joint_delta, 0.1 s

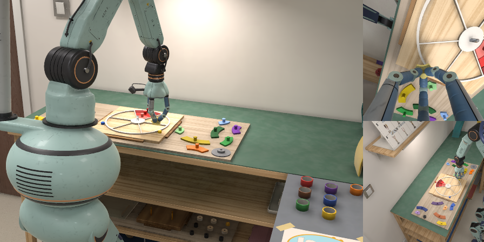R joints 18 27 125 6 20 -19, 350 -124 81, -1 -1 -100, 100 -7 -1, 7, tips 0 -11 146, 10 5 146, -11 6 146. Torso joints 266. Base. Camera -1238 -747 734, 89 29 -36, 32 -95 2

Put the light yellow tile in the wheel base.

R467504485501505727493t500511494i486492491m514492491 B500500500
